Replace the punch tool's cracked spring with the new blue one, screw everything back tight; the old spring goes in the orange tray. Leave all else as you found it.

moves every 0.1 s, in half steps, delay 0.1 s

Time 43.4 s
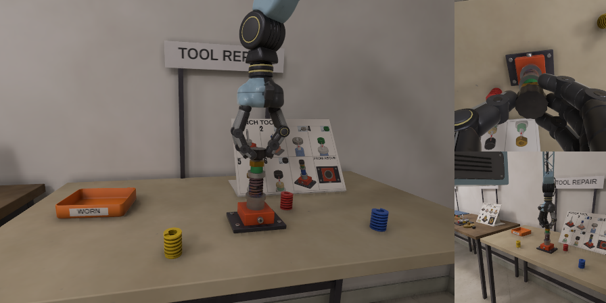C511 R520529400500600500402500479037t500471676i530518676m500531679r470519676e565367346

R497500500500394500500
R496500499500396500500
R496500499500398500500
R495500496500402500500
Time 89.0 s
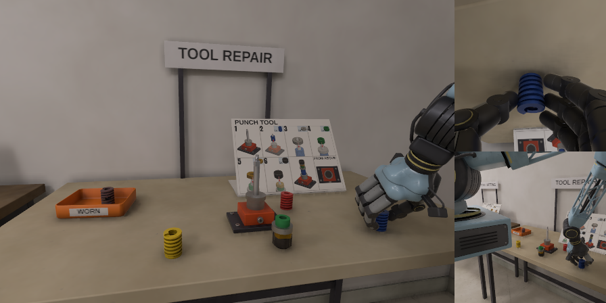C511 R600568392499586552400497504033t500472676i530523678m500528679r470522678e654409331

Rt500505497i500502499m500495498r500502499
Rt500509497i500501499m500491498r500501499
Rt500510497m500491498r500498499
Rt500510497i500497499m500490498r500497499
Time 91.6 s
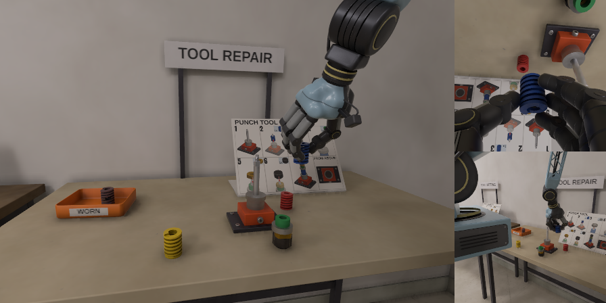C511 R545523397485585550403497476032t500475675i530519676m500530679r470518676e603366322

R410452512500488500500
R418474508499488502500
R431498505500490500500
R456516504500494500500
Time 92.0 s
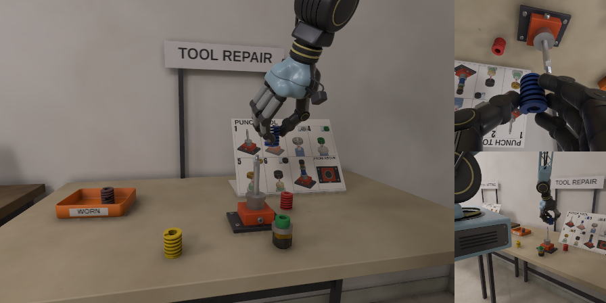C511 R526515399480585548406497467032t500475675i530519676m500530679r470518676e588362320

R478524503
R492516501
R499504502
hold
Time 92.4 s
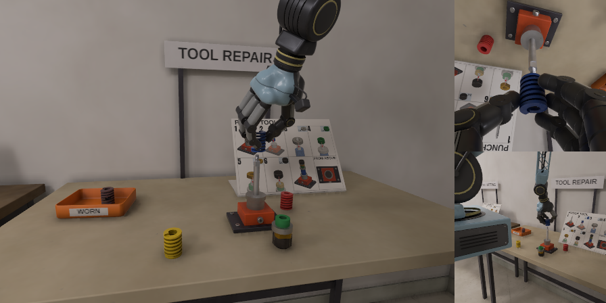C511 R521519400480585548406497466032t500475675i530519676m500530679r470518676e588366323

hold
R500508500
R498514499
R497518500
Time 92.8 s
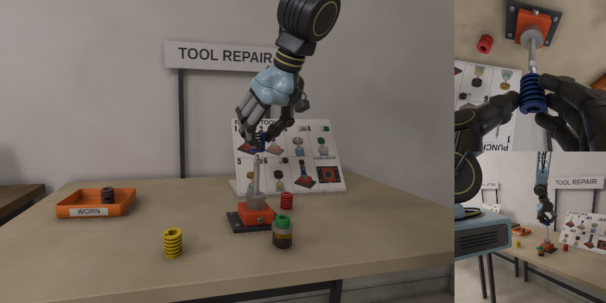C511 R521520399479585548406497466032t500475675i530519676m500530679r470518676e588367325

R497516500
R501518498
R501516498
R501514498
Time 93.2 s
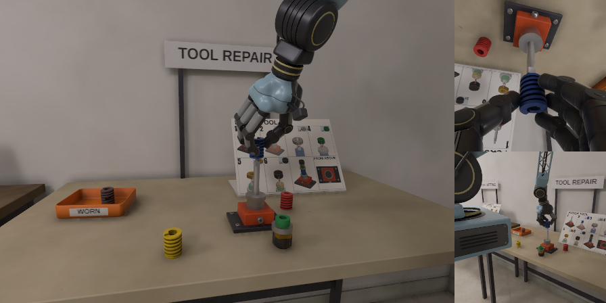C511 R521524399479585548406497466032t500475675i530519676m500530679r470518676e590371328

R500512500
R502514501
R500516503
R502520501
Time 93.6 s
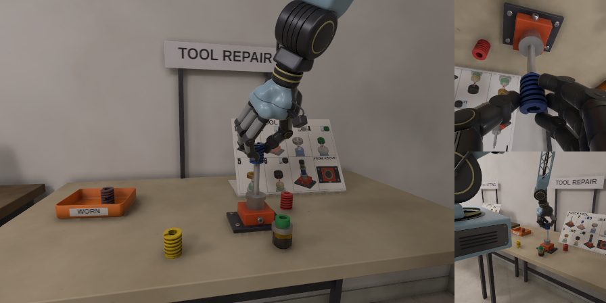C511 R521527400479585548406497466032t500475675i530519676m500530679r470518676e591374330

R503524500
R502534501
R500548503i500497499
R501552506
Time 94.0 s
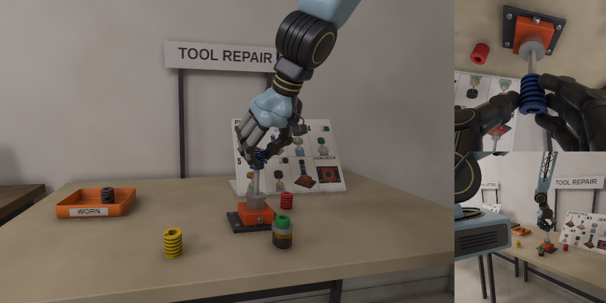C511 R521534400479585548406497466032t500475675i530520677m500530679r470518676e593380335

R501552506
R499552504
R499546504
R499534504e501534518
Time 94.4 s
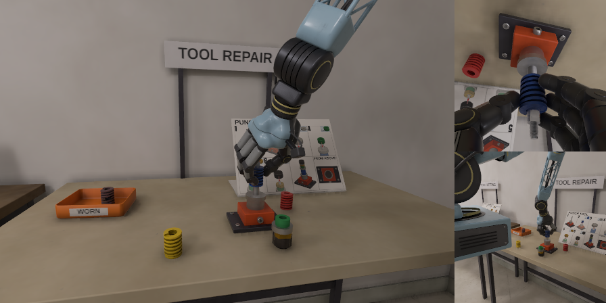C511 R521545400479586547406497465032t500475675i530520676m500530679r470518676e595391342

R499524504t500506498i500499500m500489497
Rt500502499m500496499
Rt500499500i500501500m500501500
Rr500501500
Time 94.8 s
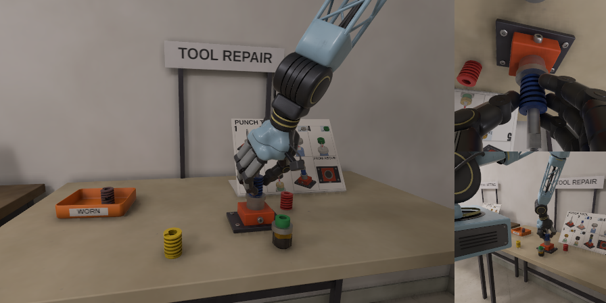C511 R521549400479585548406496465033t500474675i530520677m500530678r470518676e596394343

R500502503t500499500i500501500m500501500r500502500
Rt500499500i500501500m500501500
R502500501t500497500i500503500m500503500r500504500
Rt500492501i500510501m500506500r500510501
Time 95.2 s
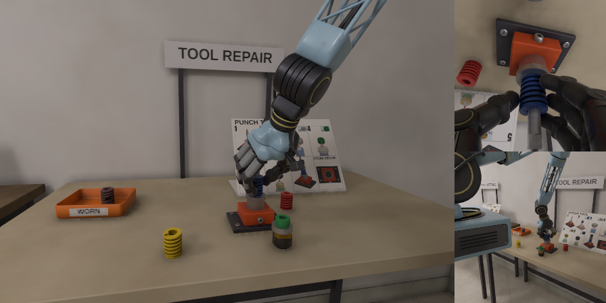C511 R521549400479585548406497466037t500473675i530522677m500533679r470521676e596394343

Rt500490501i500517501m500508500r500514502
Rt500489501i500518501m500508500r500514502
Rt500492500i500510501m500504500r500510501
Ri500503500m500501499
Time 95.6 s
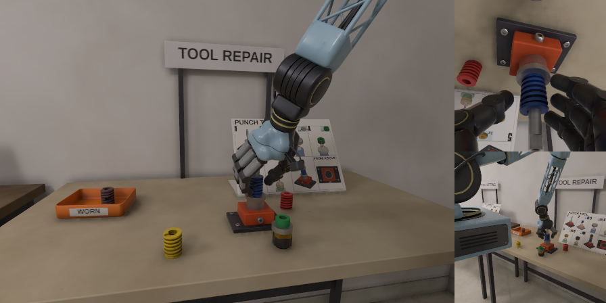C511 R521549400479585548406497466056t500462676i530539678m500541679r470536678e596394343

Ri500499500m500498500r500503500
Rm500498500
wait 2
R505496484
R511492466
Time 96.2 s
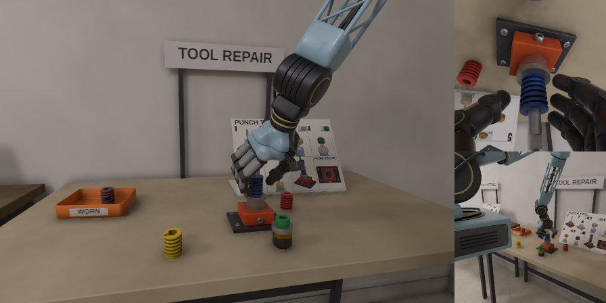C511 R521549400479585548406497466056t500460676i530539678m500539678r470538678e596394343

R517488445
R523490434t500498500i500501500m500501500r500502500
R527500425t500496500i500504500m500504500r500504500
R530510419t500496500r500504500
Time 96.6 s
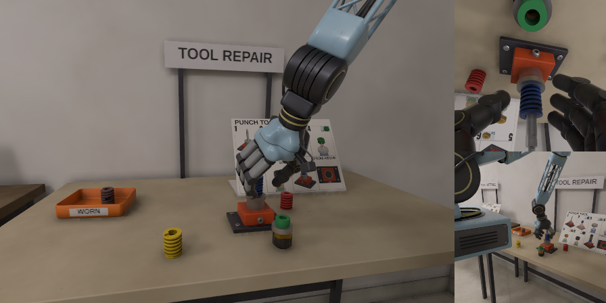C511 R525547388479585548406497466057t500459676i530539678m500539678r470539678e604392341

R530518425
R526518437
R518516451
R511510463e506506502
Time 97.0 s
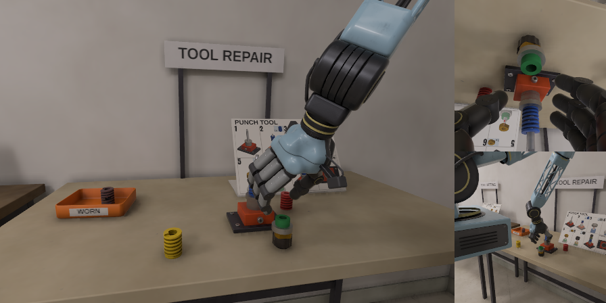C511 R531550373479585548406497466063t500456676i530542678m500542678r470542678e611396342

R506504479
hold
hold
hold
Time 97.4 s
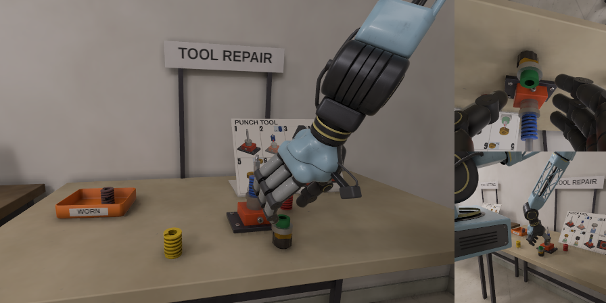C511 R532551369479585548406497466063t500456676i530542678m500542678r470542678e611396342

R497520508
R495542514
R496556512
R501556506t500502500i500499500m500498500r500498500
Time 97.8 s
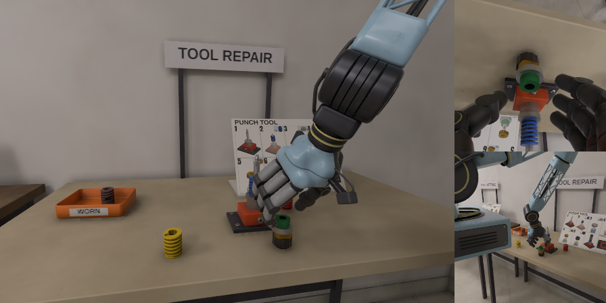C511 R531557371479585548406497466064t500456676i530542678m500542678r470542678e610403346

R503546500500498500500t500501500m500499500r500499500
R501534498t500505499i500498500m500497499r500497499
R501518498500500500500t500502500i500497500m500497500r500498500
Rt500503500i500498500m500498500r500498500
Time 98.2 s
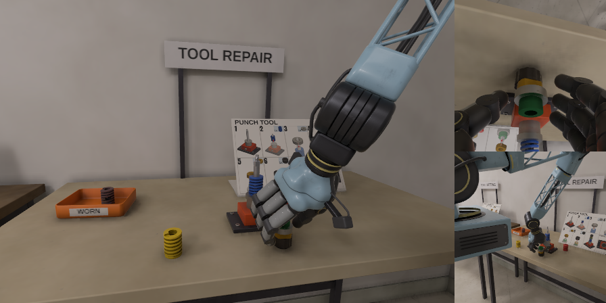C511 R532566371479586547406497465059t500458676i530541678m500540678r470540678e611412349

Rt500507499i500496500m500496500r500496500
Rt500501500i500499500m500498500r500499500
Rt500503500i500496500m500496500r500496500
Rt500505501i500493500m500493500r500494500
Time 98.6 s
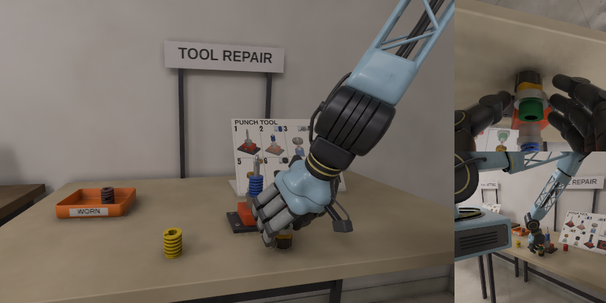C511 R532566371479586548406497465052t500462675i530538678m500537678r470538678e611412349

Rt500509500i500490500m500490500r500490500
Rt500511500i500489500m500489500r500489500
Rt500512500i500489500m500501500r500488500
Rt500501500i500501500m500498499r500501500
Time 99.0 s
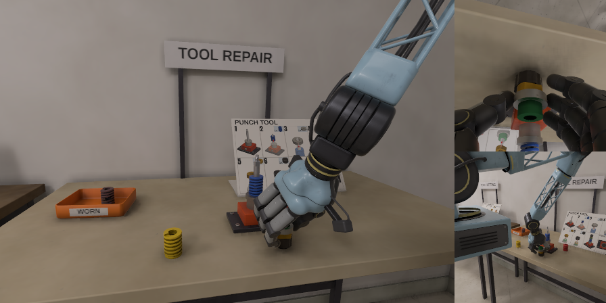C511 R532566371479586548406497465041t500468676i530528678m500531679r470527678e611412349

Rt500504498i500502499m500494498r500502499
Rt500506497i500501499m500488497r500501499
Rt500510497i500497499r500497499
hold
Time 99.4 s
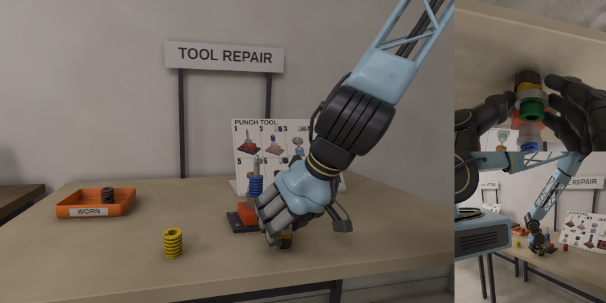C511 R532566371479586547406497465040t500470676i530527677m500533678r470526677e611412349

R500498500t500510497i500496499m500488497r500497499
R500486500t500510497
R497472500m500487498r500498500
R498462503
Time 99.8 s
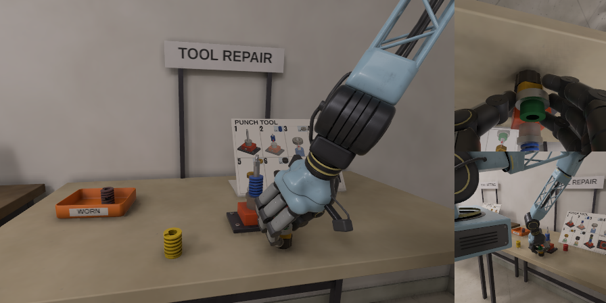C511 R532565371479586547406497465040t500471675i530523676m500533678r470523676e611409348

R497454510
R495440519
R492426524
R487412530i500499500m500485496
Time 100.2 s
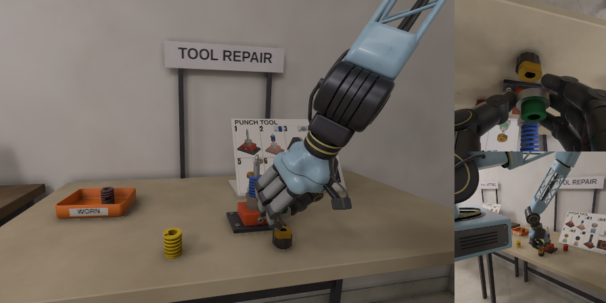C511 R531554374479585548406497465040t500471675i530523676m500534679r470522677e609396343

R484404533e464398445
R485398536e458392437
R484398541
R481412554
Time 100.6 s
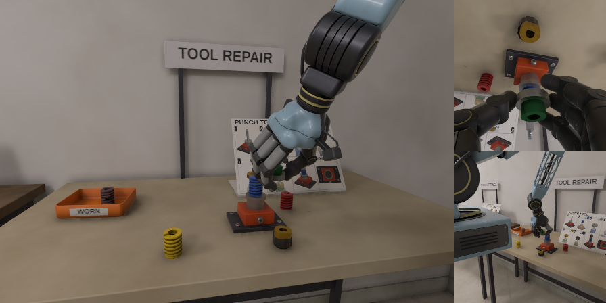C511 R527530383479585548406497465039t500471675i530522676m500533679r470522677e602374330

R475438564
R472472569
R473500565
R482522547
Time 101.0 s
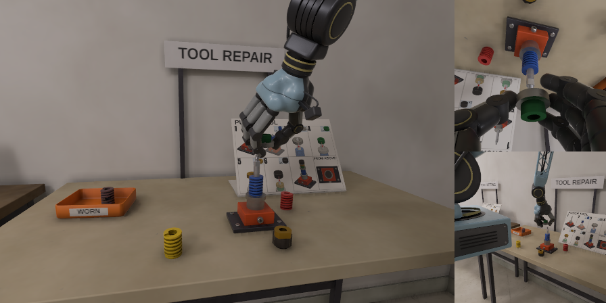C511 R522523395479586547406497465039t500471675i530522676m500533679r470522677e591369326

R490530525
R498520509
hold
hold
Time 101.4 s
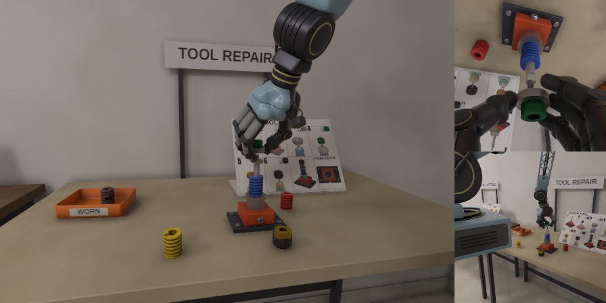C511 R520527400479586547406497465039t500471675i530522676m500533679r470522677e590373330

hold
R503506500
R504514501
R503518500
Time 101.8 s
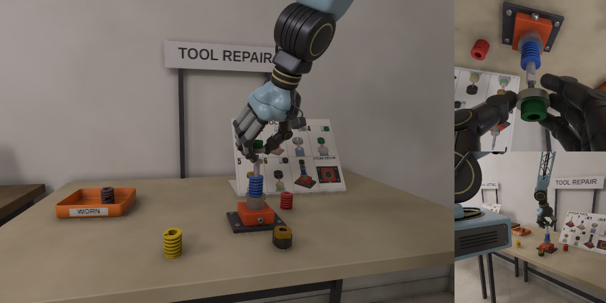C511 R521528400479586548406497465039t500471675i530522676m500533679r470522677e591375331

R501518498
R500516500
R502516501
R500514500
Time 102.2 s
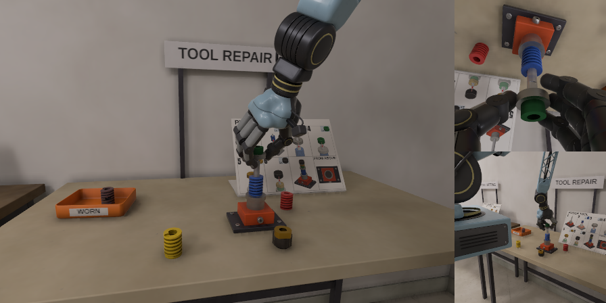C511 R521532400479586547406497465039t500471675i530522676m500533679r470522677e593379334

R500510500
R500512500
R502518501
R502522501
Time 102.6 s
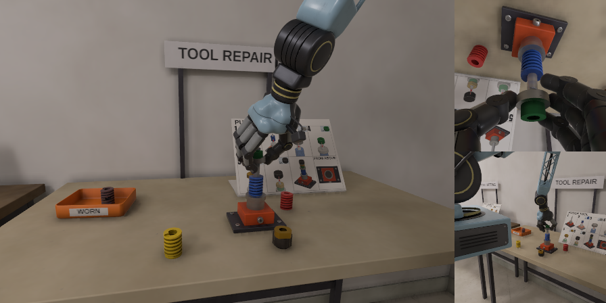C511 R521535400479586547406497465039t500471675i530522676m500533679r470522677e593381336

R499524502
R499526502
R499530502
R499526502
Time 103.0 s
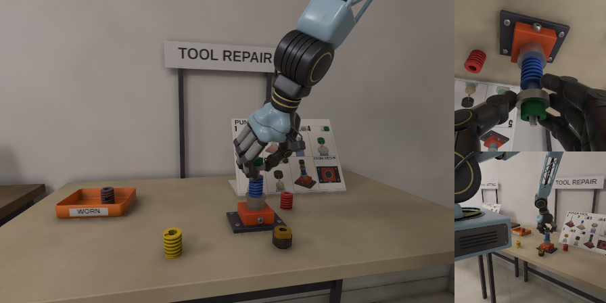C511 R521541400479586547406497465039t500471675i530522676m500533679r470522677e595387339

R499518502t500507498m500489497r500499500
Rt500502499m500496499r500499500
R499502502t500499500m500501500r500501500
Ri500501500
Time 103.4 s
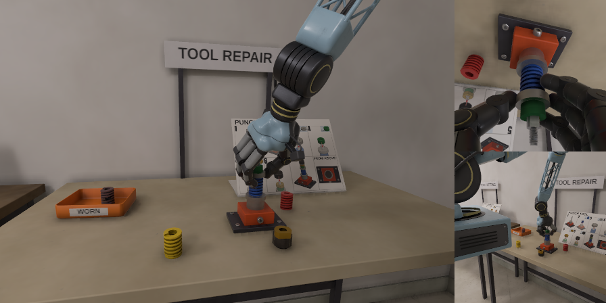C511 R521544400479586547406497465041t500470675i530522676m500534679r470522677e596389341

Rt500499500i500502500m500501500r500502500
Rt500499500r500502500
Rt500497500i500504500m500503500r500504500
Rt500492500i500510501m500506500r500510501
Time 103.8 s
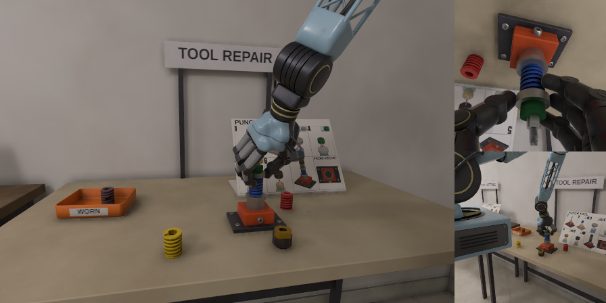C511 R521544400479586548406497465044t500468675i530524676m500536679r470524677e595389341

Rt500489500i500514501m500508499r500514501
Rt500489500i500515501m500508499r500515501
Rm500505499
Ri500506501m500501500
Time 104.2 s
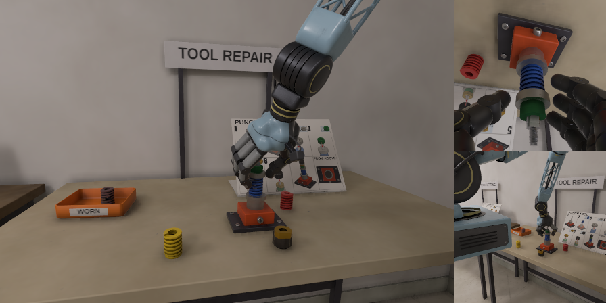C511 R521544400479586548406497465064t500458675i530539677m500544678r470540678e595389341

Rm500498500r500503500
hold
Ri500501500
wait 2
R506496482
R513492460t500501500i500498500m500498500r500498500
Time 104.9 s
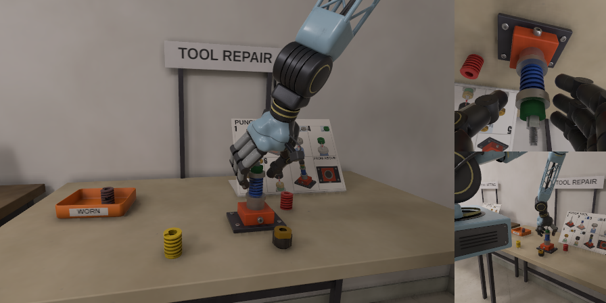C511 R521544400479586548406497465064t500456675i530543678m500543678r470542678e596389341

R522494439t500500501i500499500m500499500r500500501e529488489
R530504425t500504500i500498500m500498500r500498500
R533528422t500501500r500499500
R533548424500498500500t500501500m500499500
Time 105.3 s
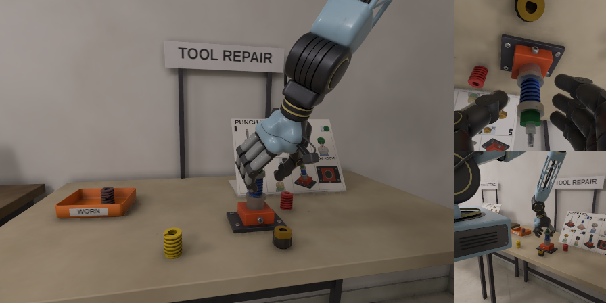C511 R526544386479585548406497465061t500457676i530541678m500542678r470541678e604389340

R530556432t500505499i500497499m500497499r500497499
R525552441500498500500t500501500i500499500m500499500r500499500
R518542453t500502500i500499500m500499500r500499500
R514530465500498500500t500506499i500496500m500496500r500497500
